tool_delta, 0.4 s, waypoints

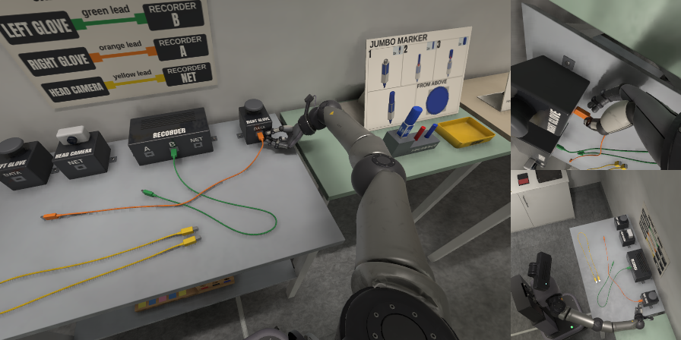R 44 517 584, -99 8 12, 7 99 -8, 15, tips 10 27 104, 20 54 105, 7 55 105, -8 36 47. Base. Head -26 50. Camera 570, 0 76 65, 100 0 0

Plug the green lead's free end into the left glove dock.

R469461497461499481508t502495501i500503500m499502500r500498507 B500500500
